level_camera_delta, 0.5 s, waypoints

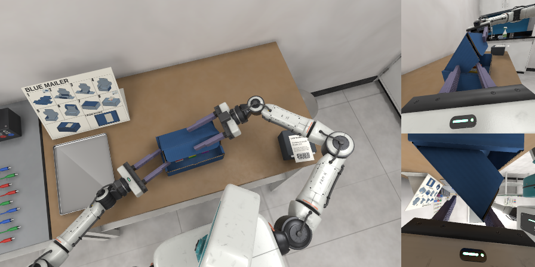R -16 1017 381, -87 34 -36, 34 -12 -93, 73. L -139 1087 325, 77 5 63, 63 -5 -77, 50. Base. Camera 1181, 1 93 37, 100 -1 0

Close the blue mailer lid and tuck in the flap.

R502530497519500507499 L490508500497542501499 B499500500
